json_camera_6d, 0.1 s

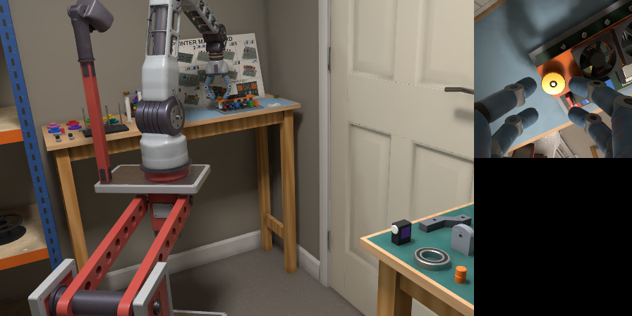R -75 -260 1904, 6 94 33, 100 -4 -6, 32, tips 19 -24 147, 18 24 147, -18 24 147, -18 -25 147. Base. Camera 1272, -6 -95 -32
{"arm": {"position": [-0.075, -0.260, 1.904], "rotation": [0.046, -0.329, 0.943, 0.997, -0.043, -0.064], "gripper": 0.032, "thumb": [0.019, -0.024, 0.147], "index": [0.018, 0.024, 0.147], "middle": [-0.018, 0.024, 0.147], "ring": [-0.018, -0.025, 0.147]}, "base": [0.000, 0.000, 0.000]}

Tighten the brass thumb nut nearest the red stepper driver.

{"arm": {"position": [-0.074, -0.257, 1.906], "rotation": [0.046, -0.329, 0.943, 0.997, -0.043, -0.064], "gripper": 0.032, "thumb": [0.019, -0.024, 0.147], "index": [0.018, 0.024, 0.147], "middle": [-0.018, 0.024, 0.147], "ring": [-0.018, -0.024, 0.147]}, "base": [0.000, 0.000, 0.000]}
